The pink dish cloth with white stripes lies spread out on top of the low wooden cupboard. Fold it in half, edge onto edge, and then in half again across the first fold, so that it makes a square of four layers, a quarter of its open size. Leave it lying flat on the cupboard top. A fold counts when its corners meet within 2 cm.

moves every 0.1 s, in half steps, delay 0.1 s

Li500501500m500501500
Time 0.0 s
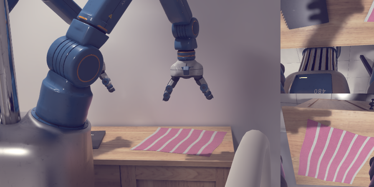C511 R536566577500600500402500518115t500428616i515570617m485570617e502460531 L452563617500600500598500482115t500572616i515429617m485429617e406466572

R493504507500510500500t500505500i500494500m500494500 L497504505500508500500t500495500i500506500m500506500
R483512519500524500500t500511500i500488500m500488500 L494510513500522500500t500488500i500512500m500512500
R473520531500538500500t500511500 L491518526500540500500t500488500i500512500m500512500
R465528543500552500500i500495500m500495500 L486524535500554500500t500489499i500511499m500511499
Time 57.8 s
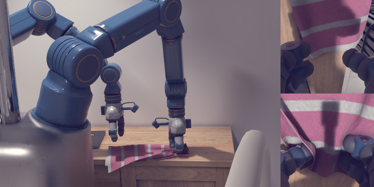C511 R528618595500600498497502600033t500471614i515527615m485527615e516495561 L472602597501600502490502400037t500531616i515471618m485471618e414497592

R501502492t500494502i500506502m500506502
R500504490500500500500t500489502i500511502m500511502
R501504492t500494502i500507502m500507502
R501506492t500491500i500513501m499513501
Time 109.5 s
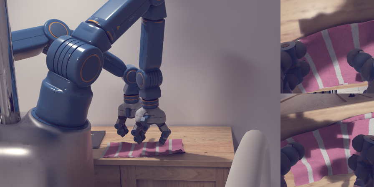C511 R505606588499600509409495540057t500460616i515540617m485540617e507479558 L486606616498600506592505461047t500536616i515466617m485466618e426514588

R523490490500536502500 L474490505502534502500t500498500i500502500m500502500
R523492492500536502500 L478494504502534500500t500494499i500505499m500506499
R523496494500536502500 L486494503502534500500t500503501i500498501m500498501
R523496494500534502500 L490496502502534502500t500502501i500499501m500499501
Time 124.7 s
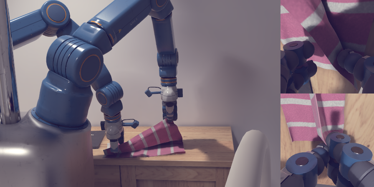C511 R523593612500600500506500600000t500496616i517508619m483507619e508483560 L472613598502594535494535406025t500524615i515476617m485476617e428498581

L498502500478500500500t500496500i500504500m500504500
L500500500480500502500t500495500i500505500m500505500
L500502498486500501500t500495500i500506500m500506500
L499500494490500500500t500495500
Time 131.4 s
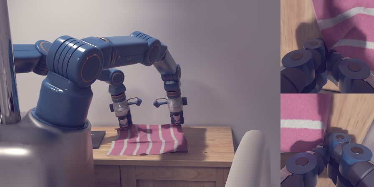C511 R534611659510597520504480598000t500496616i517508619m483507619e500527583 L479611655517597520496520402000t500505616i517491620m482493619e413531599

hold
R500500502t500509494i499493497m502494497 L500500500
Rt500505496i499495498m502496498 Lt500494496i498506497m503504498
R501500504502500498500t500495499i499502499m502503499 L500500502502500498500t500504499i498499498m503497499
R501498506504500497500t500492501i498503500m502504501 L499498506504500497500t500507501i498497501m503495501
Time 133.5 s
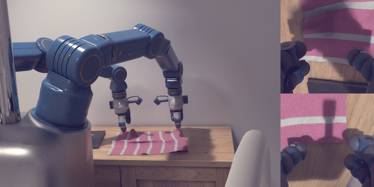C511 R533608654506599516505484599048t500464616i515534618m485534617e503521580 L477608652508598516496517401049t500537616i515466618m485465618e415529598

R490500414485500505500 L481500432485500507500
R487504421488500502500 L480506437488500502500e474460515
R490508433492500501500 L486510444490500500500e485466507
R495512448494500501500 L492510457492500499500e493482505
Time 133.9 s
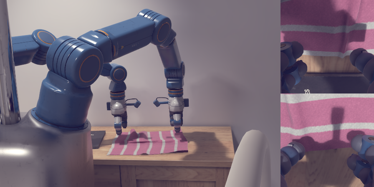C511 R531608636501600504505496600055t500460616i515538618m485538617e509509574 L474608637500600505495505400056t500540616i515462617m485461617e412522600

R497510464 L495510470494500501500e491496504
R497506482496500501500 L495506487e496502503
R499500494
hold
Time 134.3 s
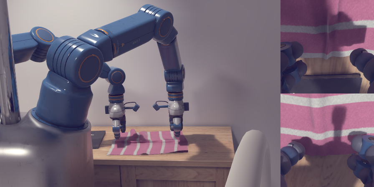C511 R530610627500600500505500600055t500460616i515538618m485538617e510505571 L472610630500600501495501400056t500540616i515462617m485461617e410520600

hold
R505514503 L500514498498498500500
R509530504500498500500 L502530498
R507534503 L502534498
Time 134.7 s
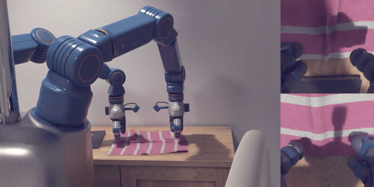C511 R531612628500600500505500600055t500460616i515538618m485538617e511507572 L472612630500600500496500400056t500540616i515462617m485461617e411521600

R502528502 L500528498
R500518498 L498520498
R500512500 L500512500
L502506500
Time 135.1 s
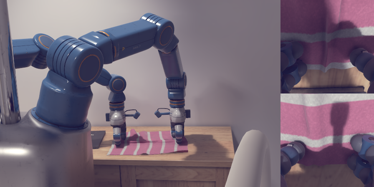C511 R531617628500600500504500600055t500460616i515538618m485538617e511512573 L472617630500600500496500400056t500540616i515462617m485462617e412526600

hold
hold
Ri500501500
Rm500501500
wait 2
R500506498498500500500 L500506500
R500506498496500501500m500501501
Li500499501m500499501
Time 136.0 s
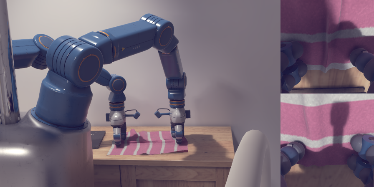C511 R531618628500600500504500600055t500460616i515538617m485538617e511513573 L473617630500600500496500400056t500540616i515462617m485462617e412526600

hold
R500508498m499501501
hold
Ri500501500m499502501 L500508500
hold
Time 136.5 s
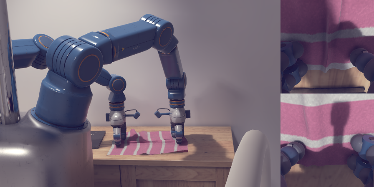C511 R531617628500600499504501600055t500460616i515538617m485538617e511513573 L473617630500600500496500400056t500540616i515462618m485462617e412526600

hold
R500508498498500500500t500502500i500499500m500499500 Lt500498500i500502500m500502500
Rt500508498i500494499m500494499 Lt500492499i500506499m500506499
Rt500516495i500487497m500487497 Lt500485496i500513497m500512497
Rt500523491i500481494m500481494 Lt500477491i500519494m500518494
R500506498t500518493i500484495m500484495 Lt500482493m500515495
Rt500509497i500490498m500491498 Lt500491497i500509498m500509498
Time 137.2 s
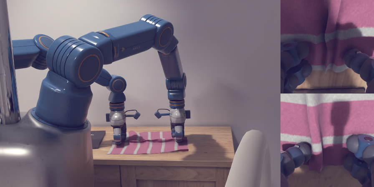C511 R531618628500600499504501600034t500472612i515529615m485529615e511513574 L473618630500600500496500400035t500529613i515471616m485471615e412527600

Rt500500502i500497501m500498501 Lt500501502i500502501m500502501
Rt500495505i500502503m500502503 L500498498t500504505i500498503m500499503
Ri500503503m500503503 Lt500505504i500497503m500497503
Rt500492504i500506503m500506503 Lt500507503i500494502m500494502
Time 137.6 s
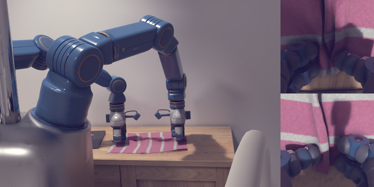C511 R531619628500600499504501600019t500480611i515521614m485521614e511514574 L473618630500600500496500400020t500521612i515479614m485478614e412527600

Rt500489504i500510503m500509503 Lt500510503i500491502m500491502
Rt500489503i500510502m500510502 Lt500511503i500490502m500490502
Rt500489502i500510502m500510502 Lt500510503i500490502m500491502
Rt500490502i500509502m500509502 Lt500509502i500491501m500492501
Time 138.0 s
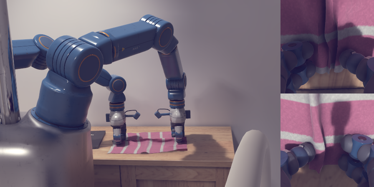C511 R531618628500600499504501600032t500472615i515527616m485527616e511513574 L473618630500600500496500400033t500528614i515473616m485472616e412526600

Rt500491501i500508501m500507501 Lt500508501i500493501m500494501
Rt500493501i500507501m500506501 Lt500507501i500494501m500495501
Rt500501500i500500501m500500501 Lt500499500i500501500m500501500
Rt500510498i500493499m500493499 Lt500491498i500507499m500507499
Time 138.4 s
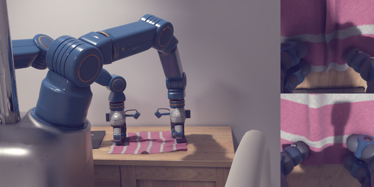C511 R531618628500600499504501600047t500464616i515533617m485533617e511513574 L473617630500600500496500400046t500535616i515466617m485466617e412526600

Rt500519494i500486496m500486496 Lt500482494i500514496m500513496
Rt500523490i500482493m500482493 Lt500478489i500518493m500518493
Rt500516493i500486495m500486495 Lt500484493i500514495m500513495
Rt500506498i500493498m500494498 Lt500494499i500506499m500506499
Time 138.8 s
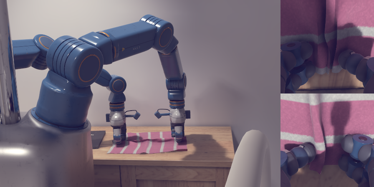C511 R531618628500600499504501600023t500478612i515523614m485523614e511514574 L473618630500600500496500400023t500522612i515476615m485476614e412527600

Rt500497503i500500502m500500502 Lt500503504i500499502m500499502
Rt500483507i500514505m500514505 Lt500506505i500497503m500497503
Ri500514505 Lt500506505i500496503m500496503
Rt500487505 Lt500505503i500496502
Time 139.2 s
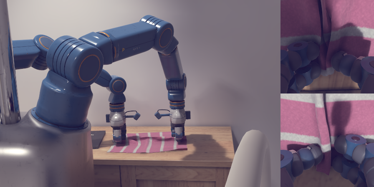C511 R531619628500600498504502600015t500481611i515519614m485519614e511514574 L473618630500600500496500400014t500517611i515481614m485480614e412527600

Rt500490503i500510503m500510503 Lt500504503i500497502m500497502
R500500500t500492502i500508502m500508502 L500500500
Rt500493502i500507502m500507502
Ri500506501
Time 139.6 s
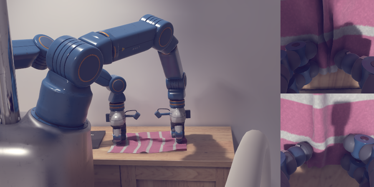C511 R532618628500600499504501600039t500468616i515529617m485530617e511513574 L473618630500600500496500400020t500521614i515478616m485478616e412527600

Lt500501501
hold
Rt500499500m500502501
Rt500501500i500501501
Rm500501501 Lt500502501
R500502498t500502500i500500501 L500502500
R500488498i500499500m499500500 L500486498t500503501i500499501m500499501
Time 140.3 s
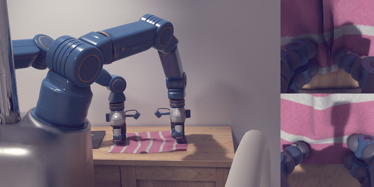C511 R532617628500600499504501600045t500465617i515533618m485533618e511513573 L473618630500600500496500400021t500521615i515478616m485477616e412526600

R499472494t500502499 L501470494t500505501i500498501m500498501
R496470480498500500500i500498499m500498499 L500468480498504500500t500509501i500492501m500493501
R495478462494500501500i500498499 L499478464494506501500t500509500
R493488440492500499500t500501500 L502486447492508499500t500507500m500494500
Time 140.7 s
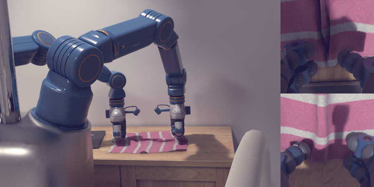C511 R531613626500600498504502600043t500467616i515533618m484532618e511508572 L473613628500600499494499400027t500525616i515476617m485475617e411522600

R491492427492500499500 L504492432490510500500
R489494421492500501500i500499500m500499500 L503494426490510502500
R492498422492500501500 L503496428492508501500
R494508434492500501500 L501506441492508501500
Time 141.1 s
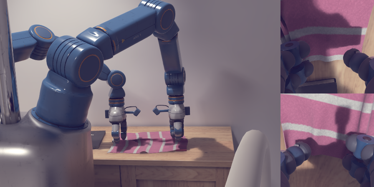C511 R530611614500600493504507600041t500468616i515531617m485531617e512499567 L473611617499600493488493401039t500532616i515470618m485470617e410518601

R493518448492500501500 L498518454492506501500
R495520462 L496522466494504501500e508506497
R497518474496500501500 L496518478498504500500
R499516486 L499516486
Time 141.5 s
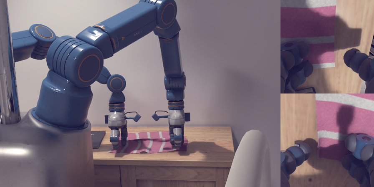C511 R528614600499599488504512599040t500468616i515531617m485531617e513497565 L473614604497599487483487402040t500532616i515470618m485470617e411517600

R499518492 L499516492
R498512488500502498500 L498512490
R494506477500504500500 L495504483498500500500
R491506461498506500500 L493504471
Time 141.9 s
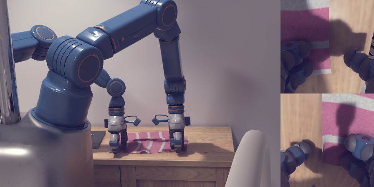C511 R528617597500599487505513599039t500468616i515530617m485530617e513498565 L473617602498599488482487402040t500532616i515470617m485470617e411518600

R489506449498508500500 L491504461
R485506442498510500500 L490504455500502500500
R486504437498510500500 L487504454
R486504435498510500500i500501501 L489504451i500498500m500499501
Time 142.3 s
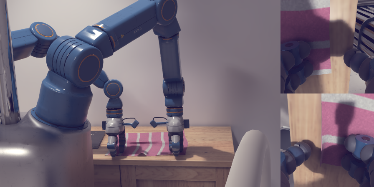C511 R525617588499599488510512599039t500468616i515530617m485530617e513494563 L471617594498599488481487403039t500532616i515470617m485470617e411515599

R484506438498510500500 L489504451
R486504446498508502500 L490504459
R490504455496508503500m501501501 L492504467498502500500
R494506469498506500500 L493504475i501499501
